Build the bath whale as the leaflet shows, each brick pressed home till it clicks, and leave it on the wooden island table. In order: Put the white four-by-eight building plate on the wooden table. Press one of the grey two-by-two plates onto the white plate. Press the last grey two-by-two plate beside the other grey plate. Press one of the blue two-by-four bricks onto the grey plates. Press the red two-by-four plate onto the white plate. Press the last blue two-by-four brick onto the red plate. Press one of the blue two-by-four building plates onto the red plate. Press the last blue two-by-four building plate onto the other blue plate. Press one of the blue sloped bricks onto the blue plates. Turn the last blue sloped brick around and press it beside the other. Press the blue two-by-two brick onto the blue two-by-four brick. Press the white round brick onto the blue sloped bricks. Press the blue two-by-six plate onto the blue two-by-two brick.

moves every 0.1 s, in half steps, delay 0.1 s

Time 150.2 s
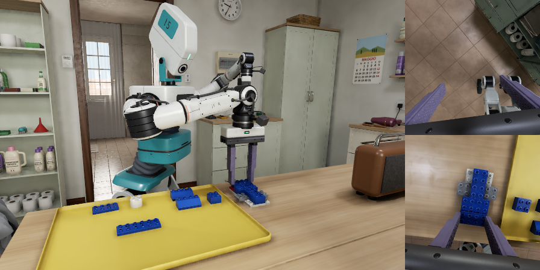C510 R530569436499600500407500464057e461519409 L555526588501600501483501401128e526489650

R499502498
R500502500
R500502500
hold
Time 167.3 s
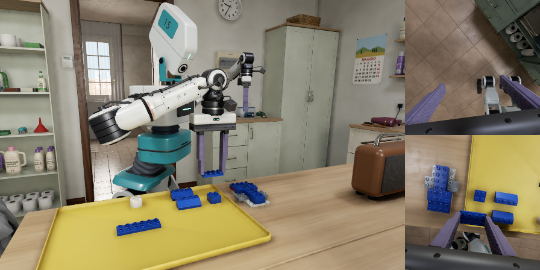C510 R509559428498600501407499464057e443521406 L555526588501600501483501401128e526489650

R573502524e567482511
R568506524502502499500e556478510
R558512521e544478512 Le500502500
R539522514
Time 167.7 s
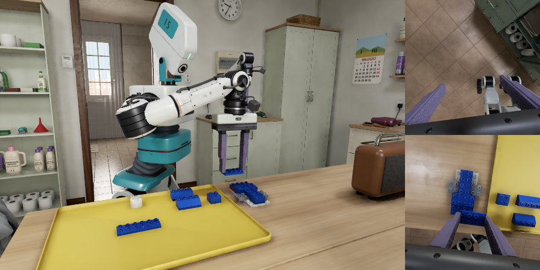C510 R524559434498600500406498465057e458517408 L555526588501600501483501401128e526489650

R519532507
R507532502
R501522502499500498500
R500510503
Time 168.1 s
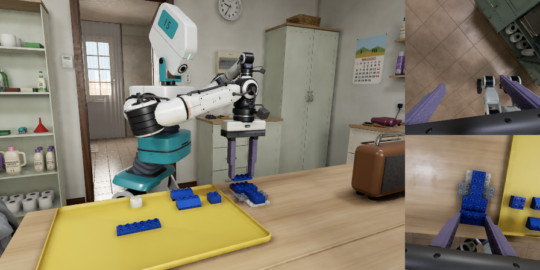C510 R530565436499600501406499466057e462517409 L555526588501600501483501401128e526489650

hold
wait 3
R499502498
R499504498
R499504498
